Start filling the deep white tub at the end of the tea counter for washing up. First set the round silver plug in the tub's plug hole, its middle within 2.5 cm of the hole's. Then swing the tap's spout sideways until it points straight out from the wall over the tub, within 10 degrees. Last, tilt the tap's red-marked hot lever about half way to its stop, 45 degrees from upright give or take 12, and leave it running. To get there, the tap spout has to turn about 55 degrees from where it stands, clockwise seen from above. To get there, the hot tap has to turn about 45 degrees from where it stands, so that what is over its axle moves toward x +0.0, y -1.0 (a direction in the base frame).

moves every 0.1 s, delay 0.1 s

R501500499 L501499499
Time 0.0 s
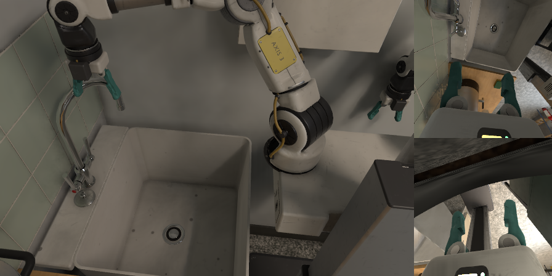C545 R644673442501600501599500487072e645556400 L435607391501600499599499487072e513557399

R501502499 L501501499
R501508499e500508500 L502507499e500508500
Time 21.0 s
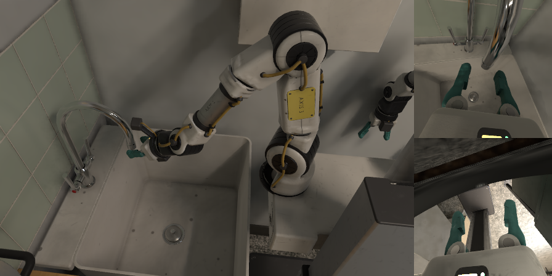C545 R644696442501600501599499487072e645578400 L448656394429557542551500586042e534567375

L470516469498498495500
L461518484497498496500
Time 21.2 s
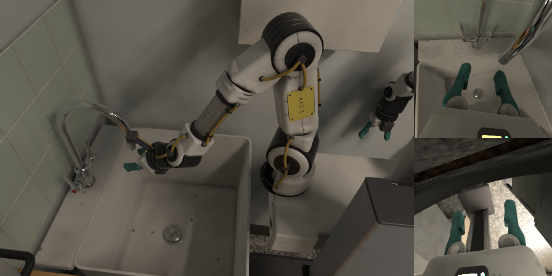C545 R644696442501600501599500487072e646578400 L445659385431560540550499587042e529568376

L458518496498499497500
L458517503499499498500
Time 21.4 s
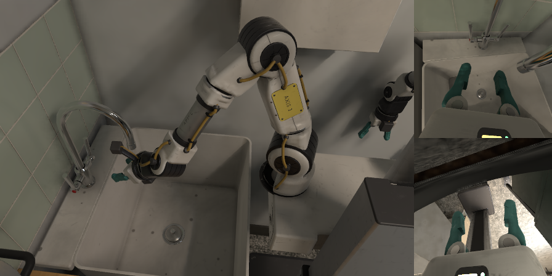C545 R644696442501600501599499487072e646578400 L437663381433563538549499587042e520571380

L458517506499499499500
L457517506498498499500
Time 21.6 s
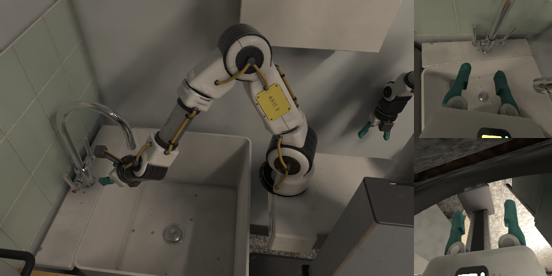C545 R644696442501600501599499487072e646578400 L427667382434565538549499587042e511576383

L456516506498498499500
L458515507499499499500
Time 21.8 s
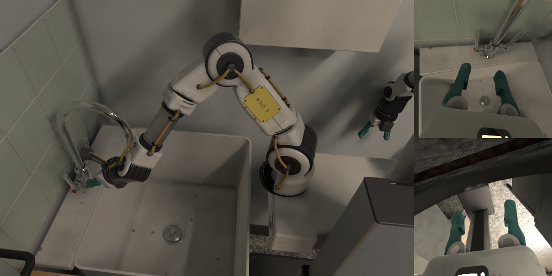C545 R644696442501600501599499487072e646578400 L418671384435566536548499588042e503582386

L460516508499499499503
L466516507499499499503
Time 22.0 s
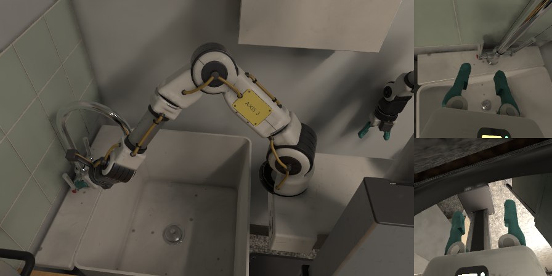C545 R644696442501600501599499487072e646578400 L408675385435568535547499588042e497588387

L472515507500499500497
L478514507
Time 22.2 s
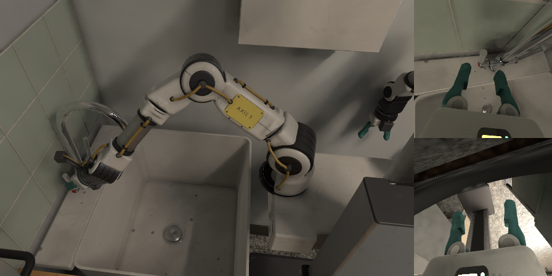C545 R644696442501600501599499487072e646578400 L400679387436569534547499588042e492594388

L484512507500499501496
L488510506
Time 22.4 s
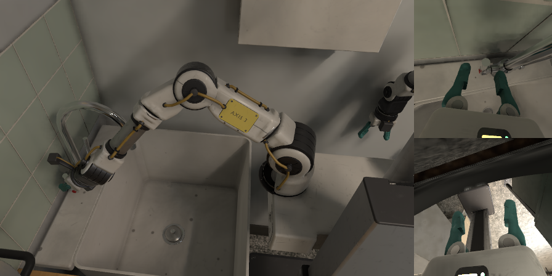C545 R644696442501600501599499487072e646578400 L395682388436569534547499588040e489599388

L490509506
L494506504
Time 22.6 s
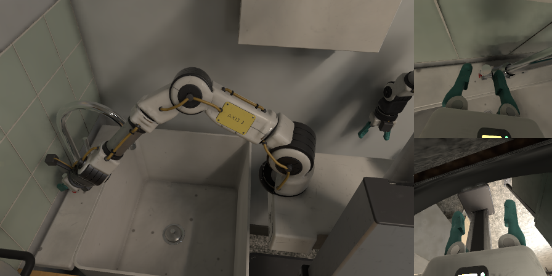C545 R644696442501600501599499487072e646578400 L393685390436569534546499589038e487603389

hold
hold
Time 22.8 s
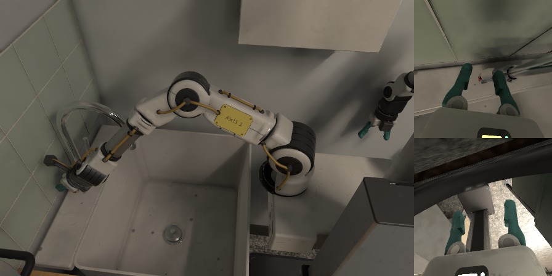C545 R644696442501600501599499487072e646578400 L391687391436569534546500589038e486605389

L501498500500500500471
hold
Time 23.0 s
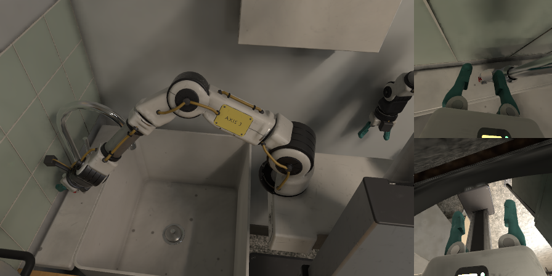C545 R644696442501600501599499487072e646578400 L391687391435568534546500589038e486605389

hold
hold
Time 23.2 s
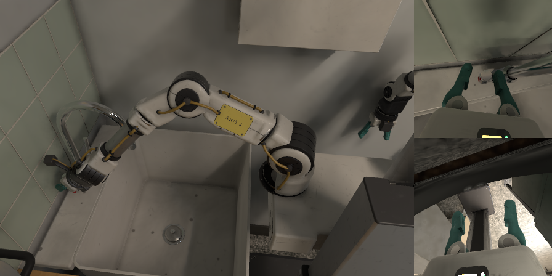C545 R644696442501600501599499487072e646578400 L391687391436569534546500589038e486605389

hold
hold
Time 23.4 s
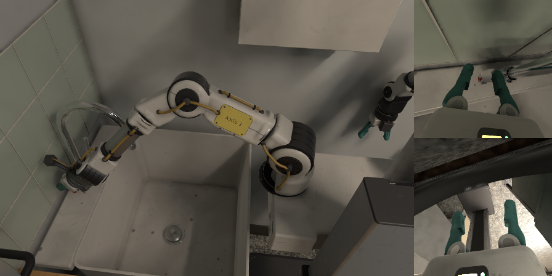C545 R644696442501600501599499487072e646578400 L391687391436569534546500589024e486605389

hold
hold
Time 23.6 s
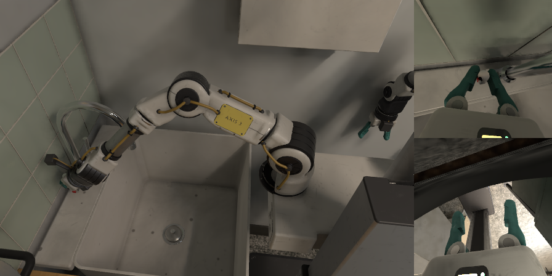C545 R644696442501600501599499487072e646578400 L391687392436569534546499589012e486605389

L504498496500500502497
L509498496501500505505
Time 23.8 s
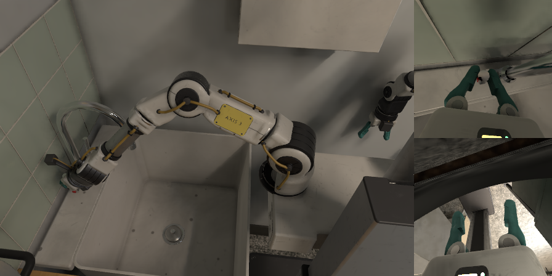C545 R644696442501600501599499487072e646578400 L391687392436569534546499589012e486605389

L514499495501500506500
L517501495500500505500e503492497
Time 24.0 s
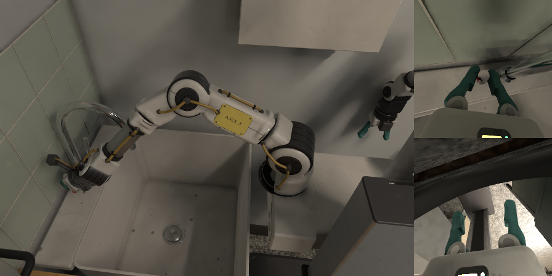C545 R644696442501600501599499487072e646578400 L392687392433566535547500589012e486604389

L517503495500500505500
L516504495501499505500
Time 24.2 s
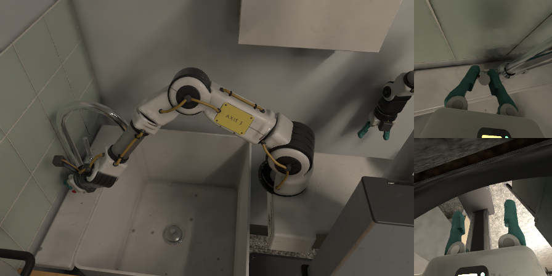C545 R644696442501600501599499487072e646578400 L395687391430563535547502588012e487602388

L513505496500499505500
L511505496500500504500
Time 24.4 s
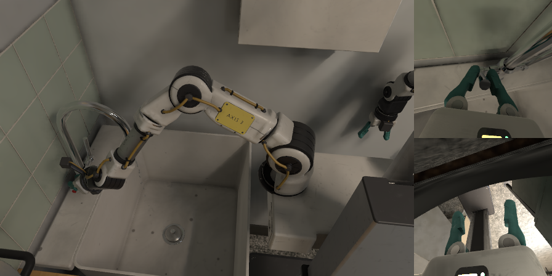C545 R644696442501600501599499487072e646578401 L397688391427559535546504589013e488601389

hold
L505502497500500500500
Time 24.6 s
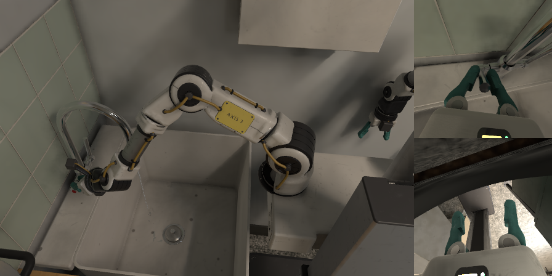C545 R644696442501600501599499487072e646578401 L399689391425556535546505589012e488601390

hold
hold
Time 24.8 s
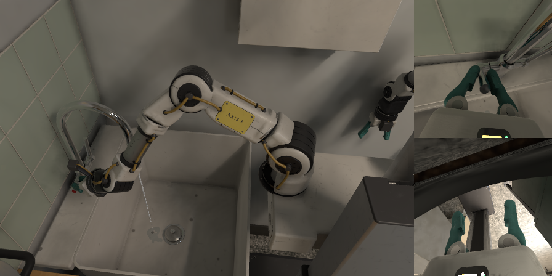C545 R644696442501600501599499487072e646578401 L399689391425556536546506589012e488602390

L501499499500500500500
hold
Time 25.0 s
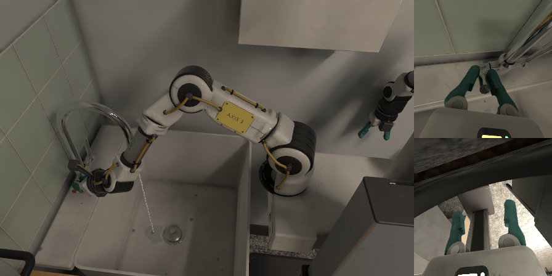C545 R644696442501600501599499487072e646578401 L399689391425555536546506589012e488602390

hold
hold
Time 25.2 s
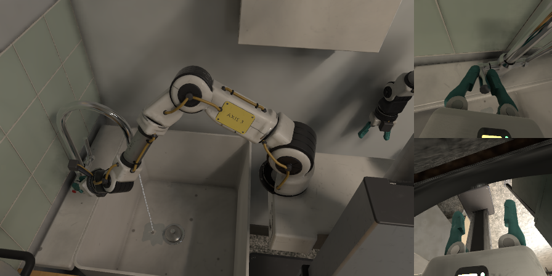C545 R644696442501600501599499487072e646578401 L399689391425555536546506589012e488602390

L501499499500500500528
hold
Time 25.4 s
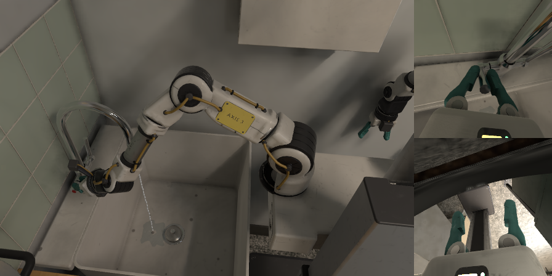C545 R644696442501600501599499487072e646578401 L399689391425555536546506589012e488602390

hold
hold
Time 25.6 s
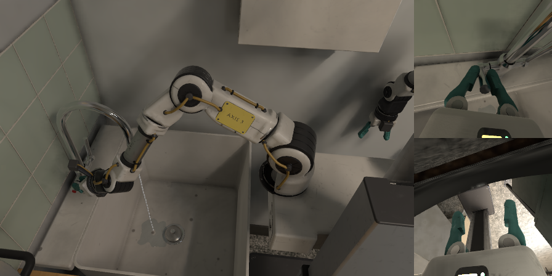C545 R644696442501600501599499487072e646578401 L399689391425556535546506589017e488602390

hold
hold
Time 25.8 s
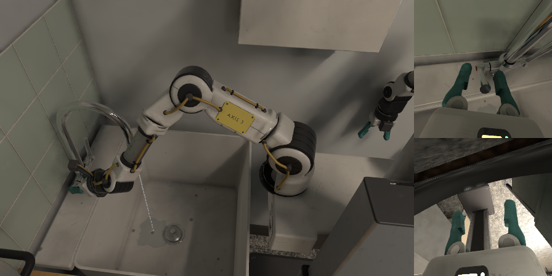C545 R644696442501600501599499487072e646578401 L399689390425556535546506589040e488602390

hold
L506496496
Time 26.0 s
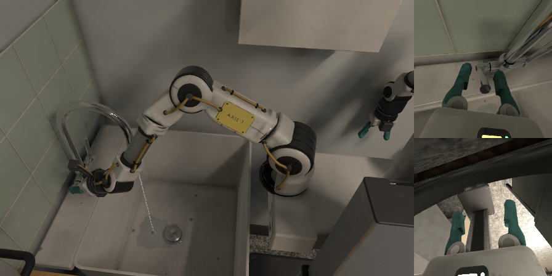C545 R644696442501600501599499487072e646578401 L399689391425556535546506589040e488602390

L512493493500500499500
L518488490
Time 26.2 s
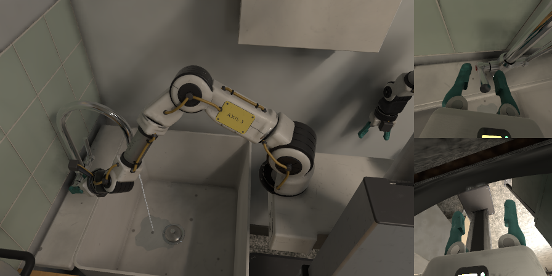C545 R644696442501600501599499487072e646578401 L400689390425556535546506589040e488601390

L523482488500500500508
L524476484
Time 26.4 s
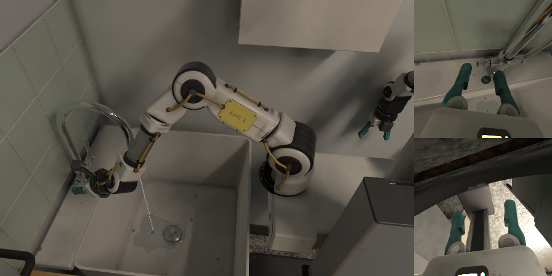C545 R644696442501600501599499487072e646578401 L404687388425556535546506589040e490598389

L522472478501500499520
L520468473
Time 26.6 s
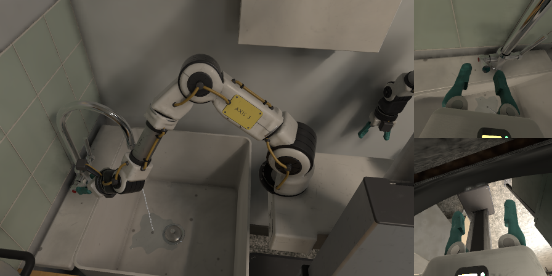C545 R644696442501600501599499487072e646578401 L409682385425556535546506589040e493592388

L518466471501500499522
L515468472501500499500
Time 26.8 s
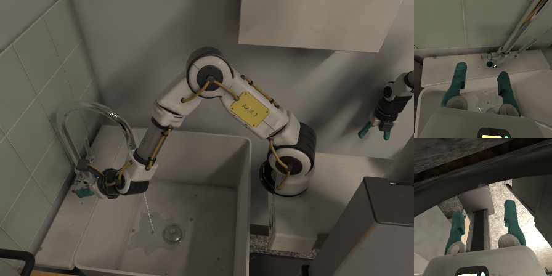C545 R644696442501600501599499487072e646578401 L413675379425556535546505589060e497587385

L513472475501501499504
L509479482501501499500
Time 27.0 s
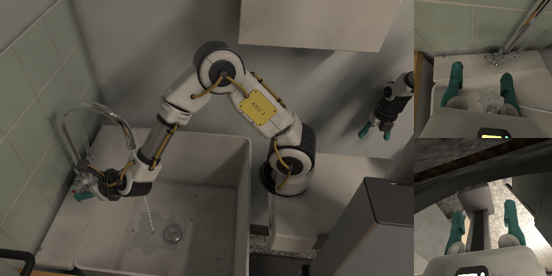C545 R644696442501600501599499487072e646578401 L416668373425556535545504589068e502582382

L506486488
L504493494
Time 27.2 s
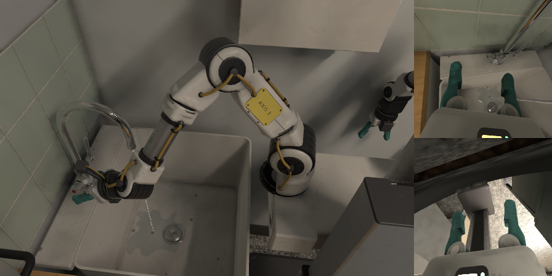C545 R644696442501600501599499487072e645578401 L418663369426557536546503589072e505579380

hold
hold
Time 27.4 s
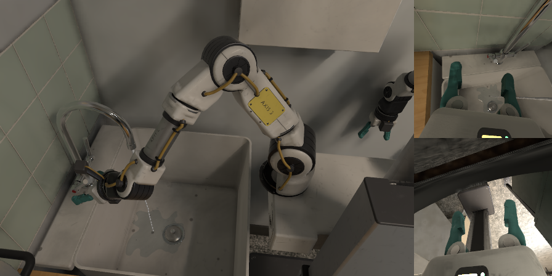C545 R644696442501600501599499487072e645578401 L419662368426557537546503589072e506579379

L501499499
hold
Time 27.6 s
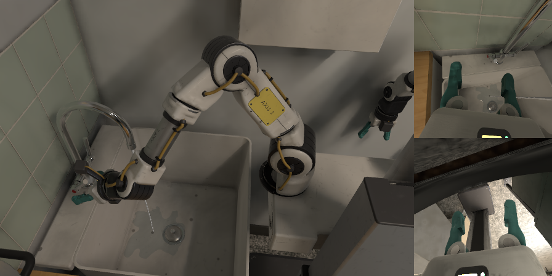C545 R644696442501600501599499487072e645578401 L419662368426557537546503589072e506579379

hold
hold
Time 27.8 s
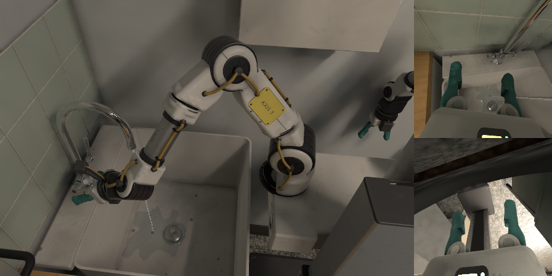C545 R644696442501600501599499487072e645578401 L419662368426557537546503589072e506579379

hold
hold
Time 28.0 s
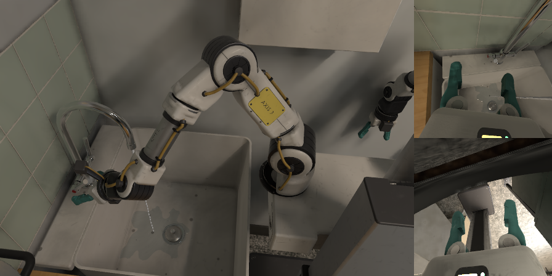C545 R644696442501600501599499487072e645578401 L419662368426557537546503589072e506579379

hold
hold
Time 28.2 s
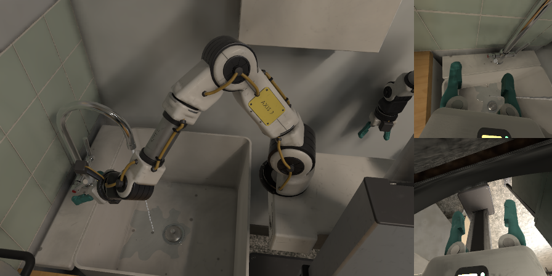C545 R644696442501600501599499487072e645578401 L419662368426557537546503589072e506579379

hold
hold
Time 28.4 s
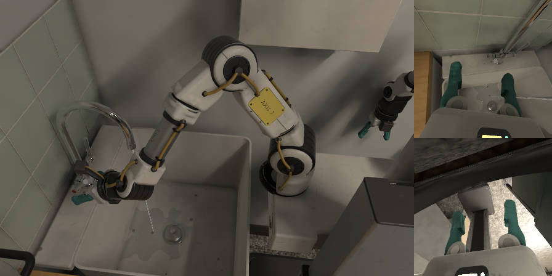C545 R644696442501600501599499487072e645578401 L419662368426557537546503589072e506579379

hold
hold
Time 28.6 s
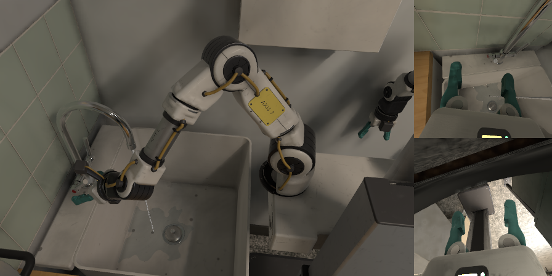C545 R644696442501600501599499487072e645578401 L419662368426557537546503589072e506579379

hold
hold
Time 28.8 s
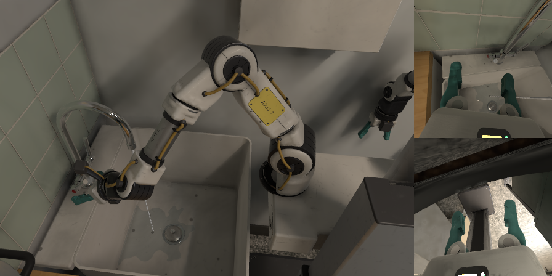C545 R644696442501600501599499487072e645578401 L419662368426557537546503589072e506579379

done
